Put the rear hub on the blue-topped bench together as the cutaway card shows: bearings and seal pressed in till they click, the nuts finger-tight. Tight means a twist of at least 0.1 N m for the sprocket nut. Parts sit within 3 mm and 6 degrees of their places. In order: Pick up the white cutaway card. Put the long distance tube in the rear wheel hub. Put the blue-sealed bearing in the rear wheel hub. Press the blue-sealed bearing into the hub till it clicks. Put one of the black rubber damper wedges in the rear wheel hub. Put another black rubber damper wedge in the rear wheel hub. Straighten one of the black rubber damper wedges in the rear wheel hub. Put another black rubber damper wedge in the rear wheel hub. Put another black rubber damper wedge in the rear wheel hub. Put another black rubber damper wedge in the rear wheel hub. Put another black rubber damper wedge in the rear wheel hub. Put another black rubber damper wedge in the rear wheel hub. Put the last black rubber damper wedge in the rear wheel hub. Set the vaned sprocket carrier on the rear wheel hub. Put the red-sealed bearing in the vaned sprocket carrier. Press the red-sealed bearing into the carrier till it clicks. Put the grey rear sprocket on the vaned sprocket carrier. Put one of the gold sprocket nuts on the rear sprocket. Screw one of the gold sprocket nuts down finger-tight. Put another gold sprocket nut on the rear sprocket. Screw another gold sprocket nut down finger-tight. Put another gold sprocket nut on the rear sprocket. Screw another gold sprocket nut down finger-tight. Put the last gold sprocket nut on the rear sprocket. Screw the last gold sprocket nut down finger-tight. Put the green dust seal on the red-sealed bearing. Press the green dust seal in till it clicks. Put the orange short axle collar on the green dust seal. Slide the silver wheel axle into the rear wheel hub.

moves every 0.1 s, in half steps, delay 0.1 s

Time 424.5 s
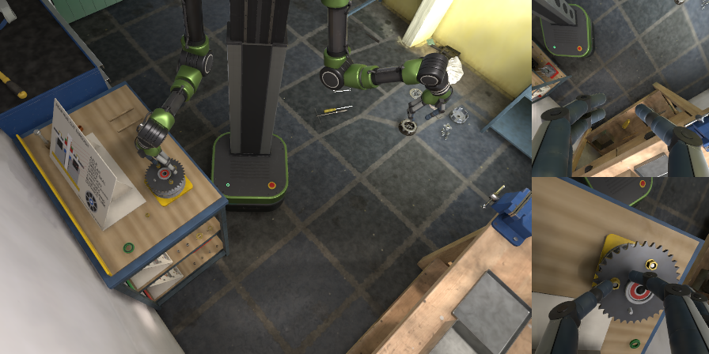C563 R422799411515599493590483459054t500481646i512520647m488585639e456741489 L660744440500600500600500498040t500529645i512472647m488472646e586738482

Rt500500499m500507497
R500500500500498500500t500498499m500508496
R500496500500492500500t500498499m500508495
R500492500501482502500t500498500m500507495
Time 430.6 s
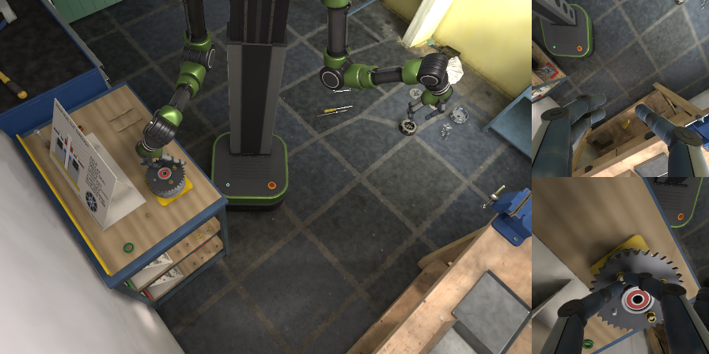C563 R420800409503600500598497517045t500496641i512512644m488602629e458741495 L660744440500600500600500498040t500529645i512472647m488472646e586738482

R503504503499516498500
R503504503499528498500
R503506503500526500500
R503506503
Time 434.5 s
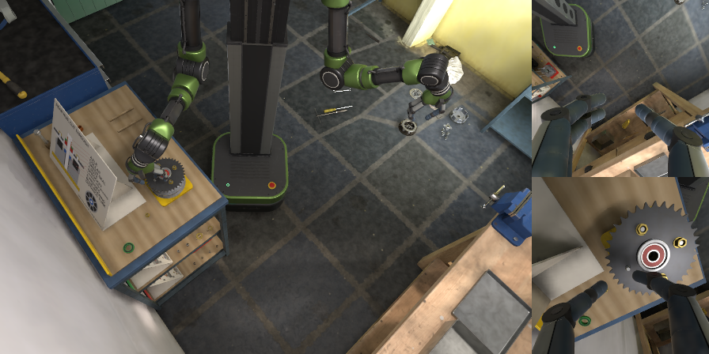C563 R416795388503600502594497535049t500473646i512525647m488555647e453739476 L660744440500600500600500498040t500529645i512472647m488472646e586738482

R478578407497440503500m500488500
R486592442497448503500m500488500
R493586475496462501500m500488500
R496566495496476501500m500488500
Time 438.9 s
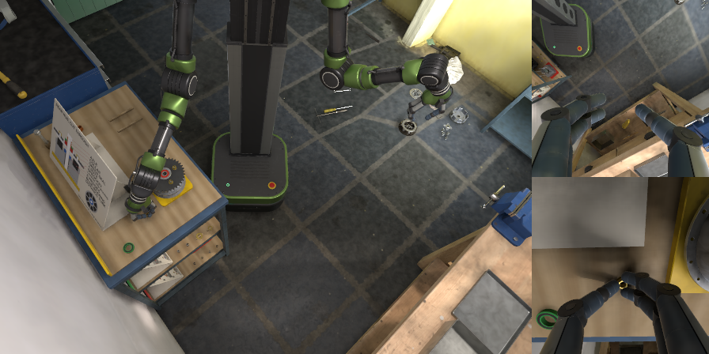C563 R410823368500600500570500572001t500490645i512510646m488507646e446733456 L660744440500600500600500498040t500529645i512472647m488472646e586738482

R501412510503522497500
R506394527503532495500
R512390549505540495500
R520402578504544493500
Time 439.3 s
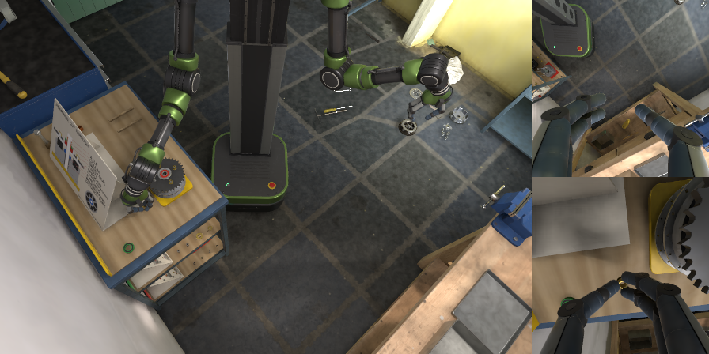C563 R411808371502600501579498561001t500491645i512510646m488507646e448735461 L660744440500600500600500498040t500529645i512472647m488472646e586738482

R526422599506544492500
R528446606504540493500
R526464599505534495500
R519484574503524497500
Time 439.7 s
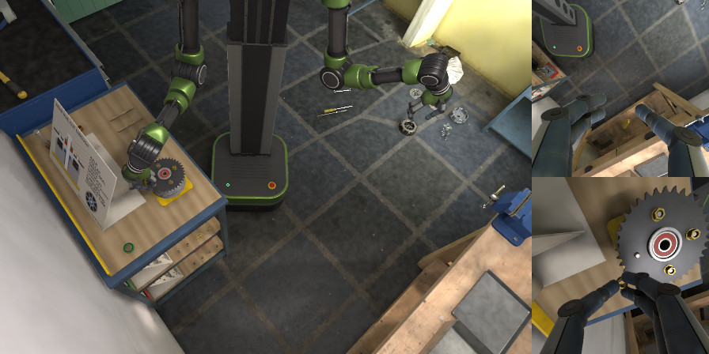C563 R416795387507600501592493539001t500491645i512510646m488507646e452739474 L660744440500600500600500498040t500529645i512472647m488472646e586738482

R512498549503516497500
R505504524
hold
hold
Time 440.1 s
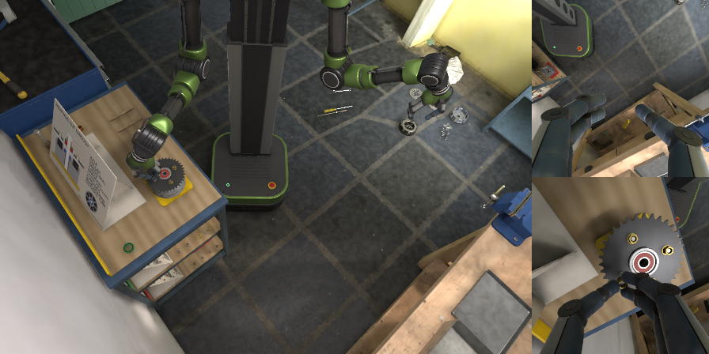C563 R418794395508600502595492530001t500491645i512510646m488507646e454740482 L660744440500600500600500498040t500529645i512472647m488472646e586738482

hold
hold
hold
hold
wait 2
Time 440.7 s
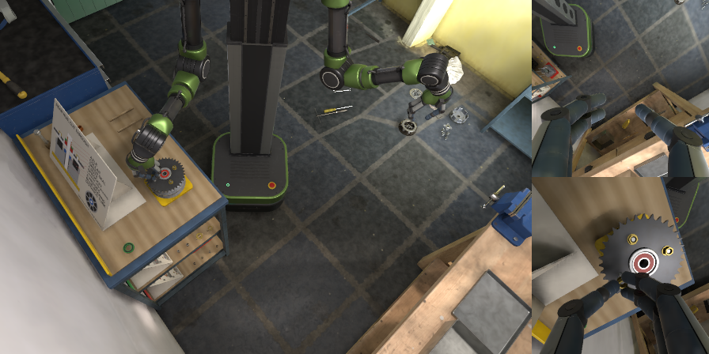C563 R418794395508600502595491530001t500491645i512510646m488507646e454740482 L660744440500600500600500498040t500529645i512472647m488472646e586738482

R499510502501500498500
R499520502501500496500
R499526502
R499526502
R499522502499500498500
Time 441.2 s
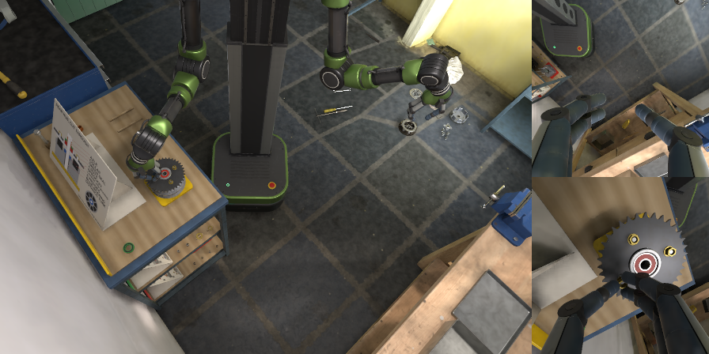C563 R418797395510599503595489530001t500491645i512510646m488507646e454740481 L660744440500600500600500498040t500529645i512472647m488472646e586738482

R499516502
hold
Rt500507498i500492497m500493497
hold
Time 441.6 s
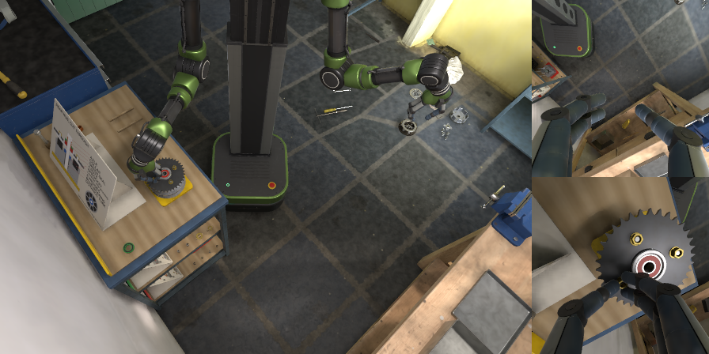C563 R418800395511599503595489530001t500490645i512510646m488507646e454740481 L660744440500600500600500498040t500529645i512472647m488472646e586738482

hold
R501496504501500498500t500504499i500496499m500496499
R501492504504500493500t500500499i500501500m500500501
R505488505504500491500t500499500i500502500m500502500
R510490506t500498500i500503500m500503500
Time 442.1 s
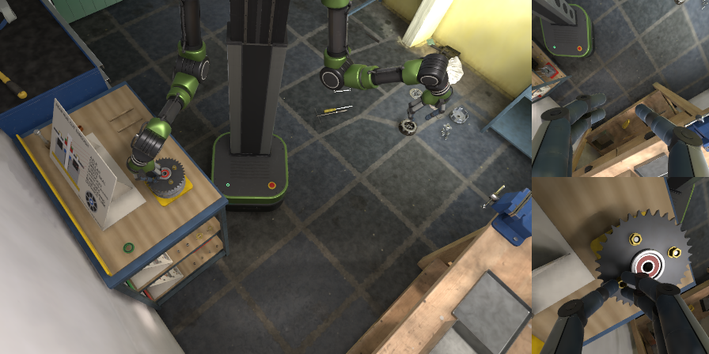C563 R418799395514599504594485529004t500488646i512510646m488508647e453740480 L660744440500600500600500498040t500529645i512472647m488472646e586738482

R513492509501500496500t500497499i500504500m500504499
R521496507t500494499i500508500m500510500
R543500498t500485498i500516500m500517500
R561502489t500476498i500522500m500523500
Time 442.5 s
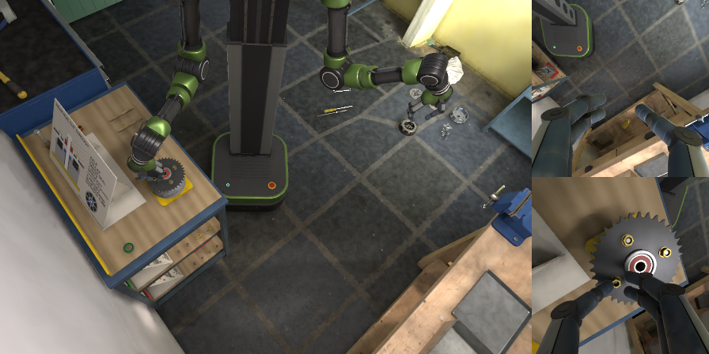C563 R420798396516599505594484529018t500480646i512516646m488514647e454740481 L660744440500600500600500498040t500529645i512472647m488472646e586738482

R551504496t500478497m500519500
R526504509t500486497
R496500516i500504500
R482498516t500498500
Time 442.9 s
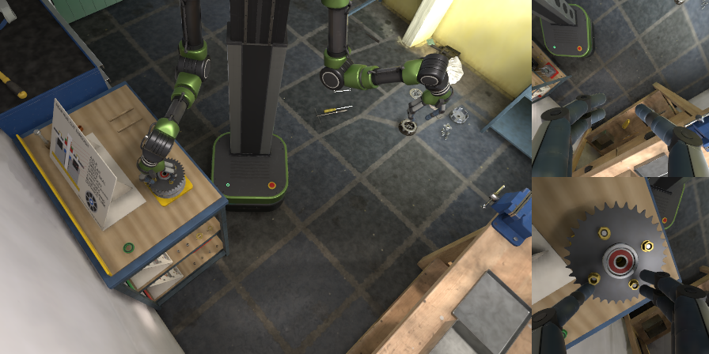C563 R428799395516599505594484529063t500455643i512535647m488534647e455740482 L660744440500600500600500498040t500529645i512472647m488472646e586738482

R480498518t500502501
R486500523t500505502
R498500523t500508502
R508500523t500507502
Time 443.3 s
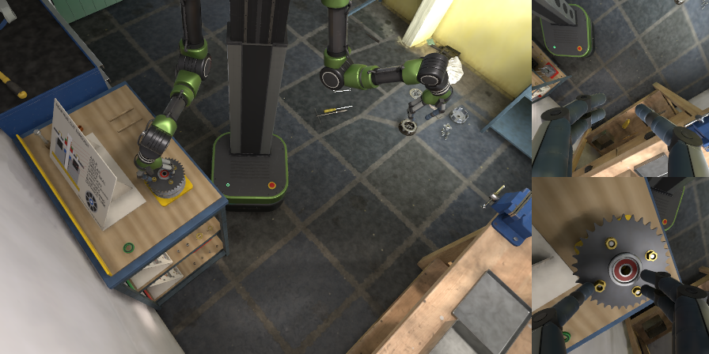C563 R425798399516599505594483529062t500457645i512536647m488535647e455741485 L660744440500600500600500498040t500529645i512472647m488472646e586738482

R507498523t500507501
R498500521t500507500
R477500494t500506500
R467500464t500502500
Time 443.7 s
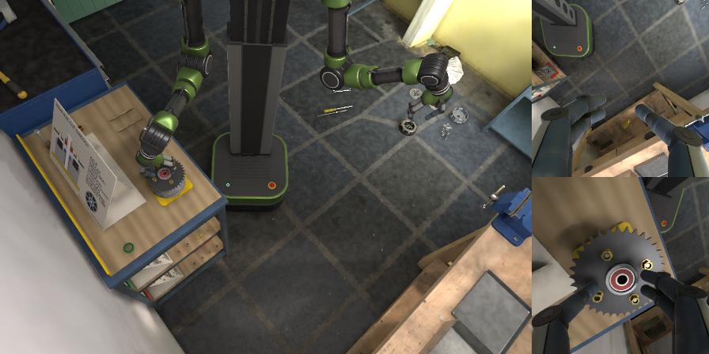C563 R426798402516599505594483529055t500463646i512536647m488535647e456741488 L660744440500600500600500498040t500529645i512472647m488472646e586738482

R496498449t500499500
R534500459
R542500486
R519498509
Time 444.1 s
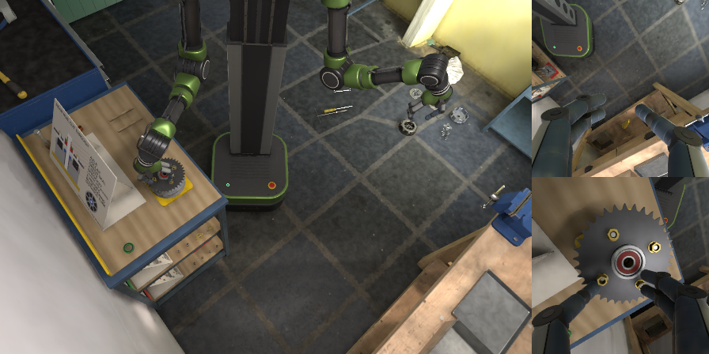C563 R427799394516599505594483529055t500463646i512536647m488535647e455740481 L660744440500600500600500498040t500529645i512472647m488472646e586738482

R493498521
R483498519
R481500522t500502500
R487502529
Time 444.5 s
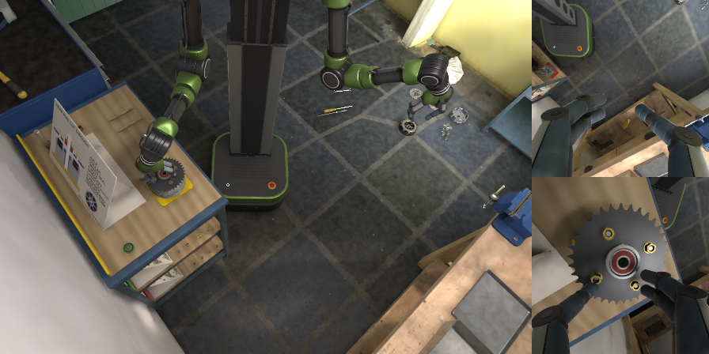C563 R426798396516599504594484530058t500461646i512536647m488535647e455740483 L660744440500600500600500499040t500529645i512472647m488472646e586738482

R499502532t500504500
R509502531
R508500529t500507499
R498500523t500508499
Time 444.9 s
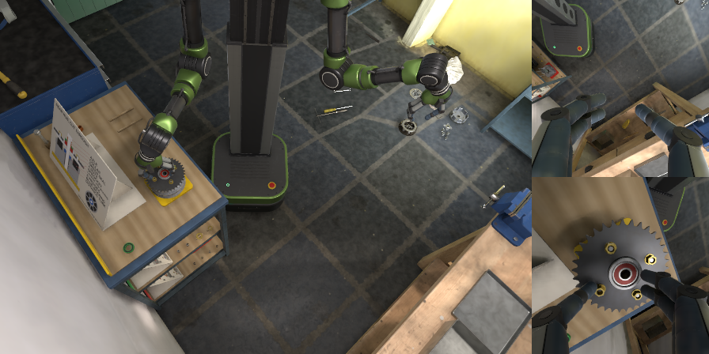C563 R426799401516599505594483529058t500460646i512536647m488535647e456741487 L659743440500600500600500498040t500529645i512472647m488472646e586738482

R479498491t500507499
R468498461t500501500
R496500449t500498501
R535502461t500497501
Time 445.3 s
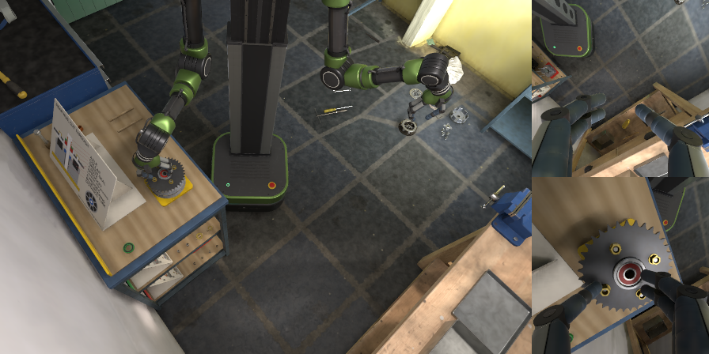C563 R423798397516599505594483529053t500465645i512536647m488535647e454740482 L660744440500600500600500498040t500529645i512472647m488472646e586738482

R540500487t500498500
R519498509
R493498521
R481498520
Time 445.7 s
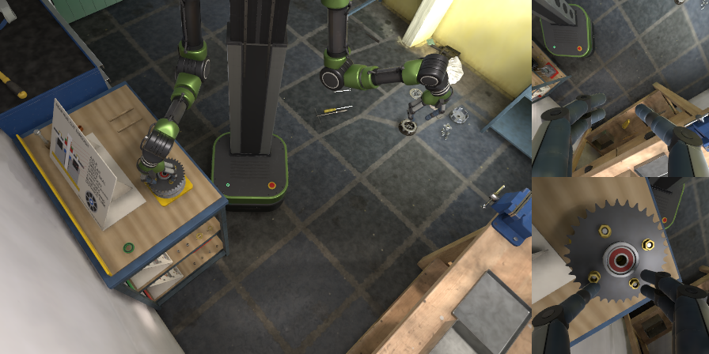C563 R428799395516599505594483529056t500463645i512536647m488535647e455740482 L660744440500600500600500498040t500529645i512472647m488472646e586738482

R479500522
R485502529
R499502532
R509500531t500504500
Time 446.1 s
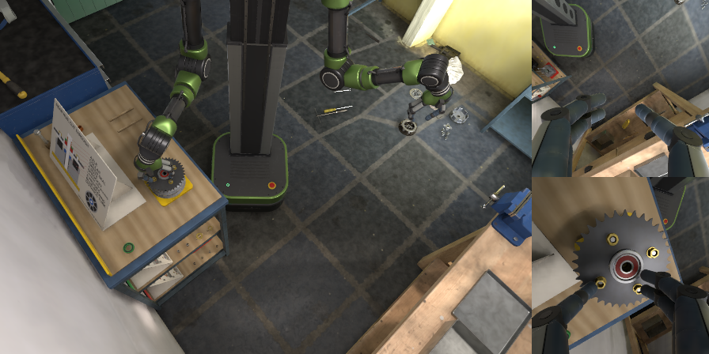C563 R425799398516599505594483530059t500459645i512536647m488535647e455741485 L660744440500600500600500498040t500529645i512472647m488472646e586738482

R508500529t500506500
R498500523t500507500
R479500493t500507500
R468498461t500502500
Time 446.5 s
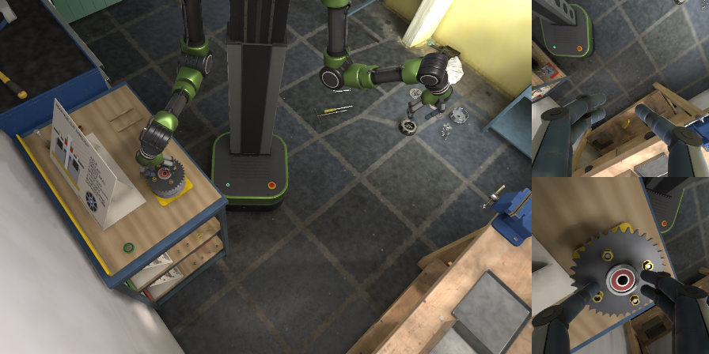C563 R425799402516599505594483529054t500464646i512536647m488535647e456741488 L660744441500600500600500498040t500529645i512472647m488472646e586738482

R496500449t500499500
R534500459t500498500
R540500489t500498500
R519498509
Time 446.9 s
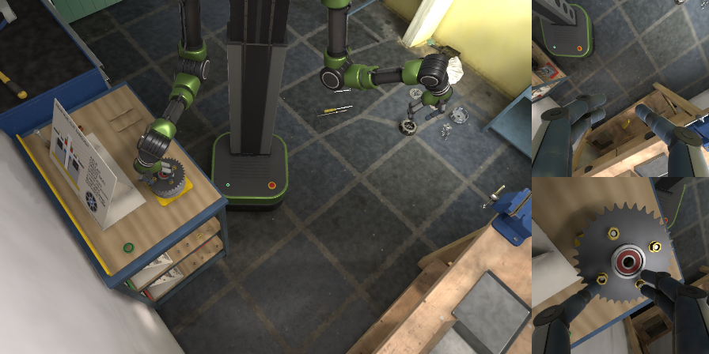C563 R426799394516599505594483529054t500464646i512536647m488535647e454740481 L660744440500600500600500498040t500529645i512472647m488472646e586738482

R493498521
R482498518
R481500522
R485502529
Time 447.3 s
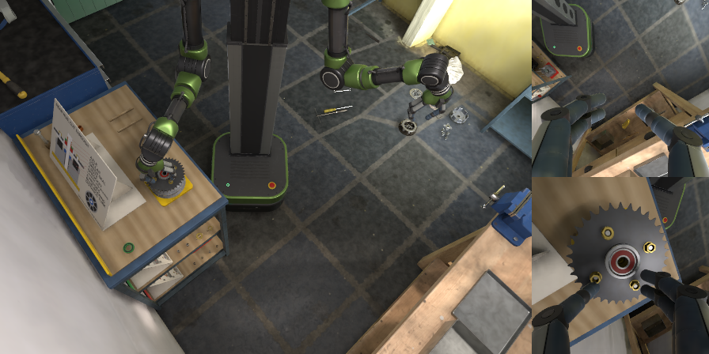C563 R427798395516599504594483530056t500462646i512536647m488535647e455740482 L660744440500600500600500499040t500529645i512472647m488472646e586738482

R497502532
R507502531t500504500
R508500529t500506500
R498500523t500507499
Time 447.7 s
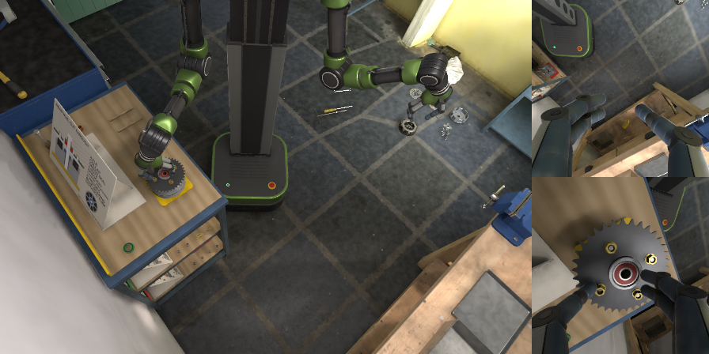C563 R426799401516599505594483529059t500459646i512536647m488535647e456741487 L659743440500600500600500498040t500529645i512472647m488472646e586738482

R479500493t500507499
R468498461t500502500
R496500449t500499500
R535500461
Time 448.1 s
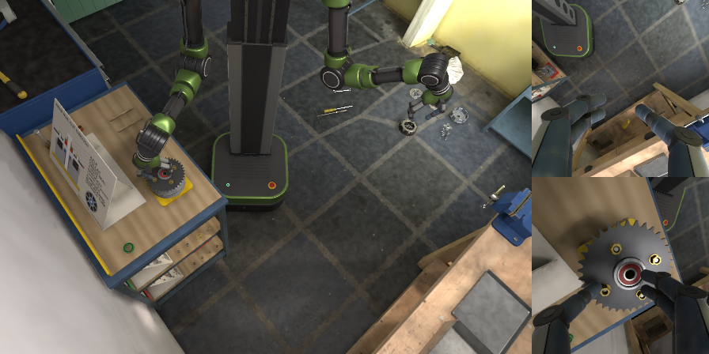C563 R423799396516599505594483529053t500465645i512536647m488535647e454740482 L660744440500600500600500498040t500529645i512472647m488472646e586738482

R540500489t500498500
R520498511
R493498521
R480498518
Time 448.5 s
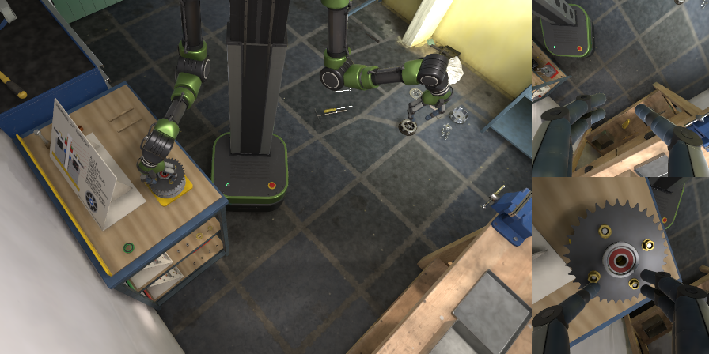C563 R428799395516599505594483529056t500463645i512536647m488535647e455740482 L660744440500600500600500498040t500529645i512472647m488472646e586738482

R479500522
R485502527t500501500
R499502532
R509502531t500505500
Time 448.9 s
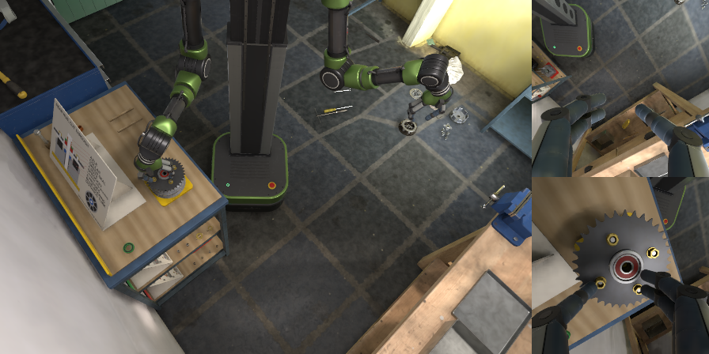C563 R425799398516599505594483530059t500459646i512536647m488535647e455741485 L660744440500600500600500498040t500529645i512472647m488472646e586738482

R508500529t500506500
R500500523t500507500
R479498491t500506500
R463498463t500501500
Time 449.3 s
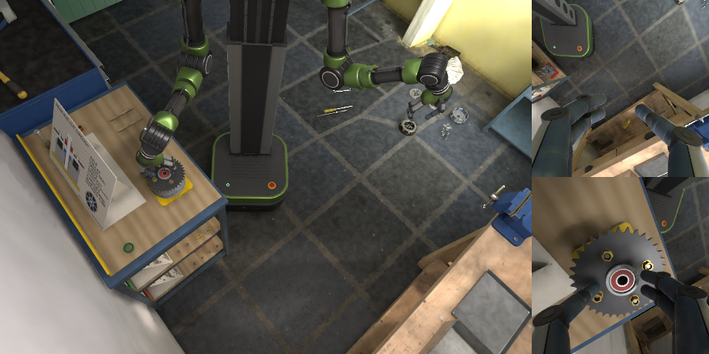C563 R426799402516599505594483529054t500464646i512536647m488535647e456741488 L660744441500600500600500498040t500529645i512472647m488472646e586738482

R464498460t500498500
R479500479
R493500496
hold
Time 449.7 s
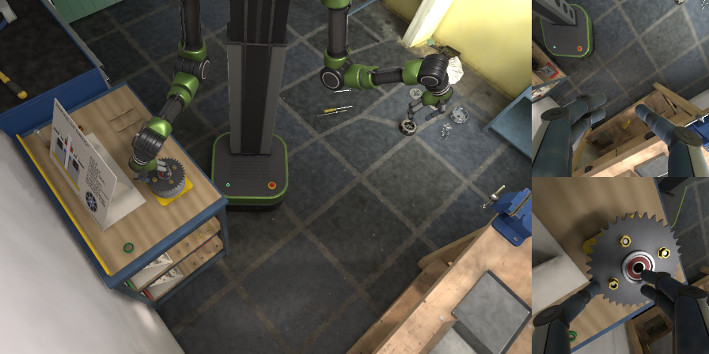C563 R421799396516599505594483529055t500464646i512536647m488535647e454740481 L660744440500600500600500498040t500529645i512472647m488472646e586738482

hold
hold
hold
hold
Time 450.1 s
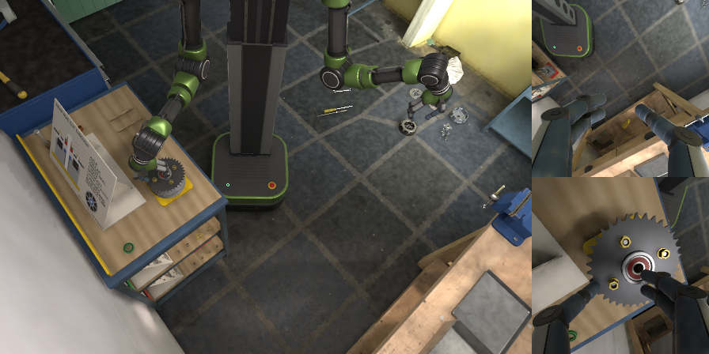C563 R421799396516599505594483529055t500463646i512536647m488535647e454740481 L660744440500600500600500498040t500529645i512472647m488472646e586738482

hold
R529500492
R556500484
R552500492
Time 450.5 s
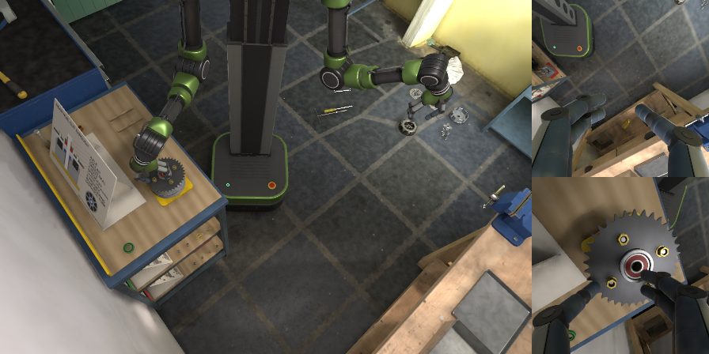C563 R423799395516599505594483529055t500463646i512536647m488535647e454740481 L660744440500600500600500498040t500529645i512472647m488472646e586738482

R521500509
R492500517
R480500518
R479500522
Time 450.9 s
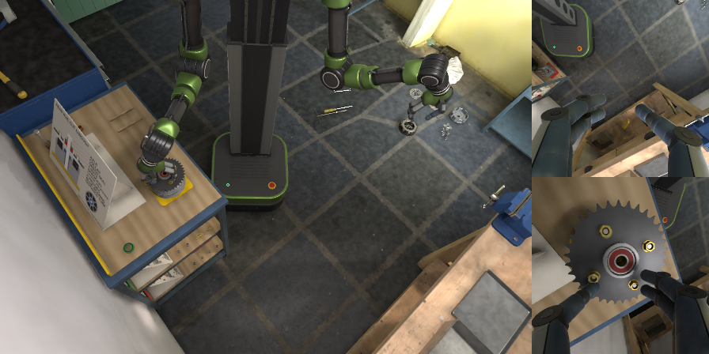C563 R427799395516599504594484530056t500463646i512536647m488535647e455740482 L660744440500600500600500499040t500529645i512472647m488472646e586738482

R485500529
R497500532t500502500
R509500531
R508500529t500506499
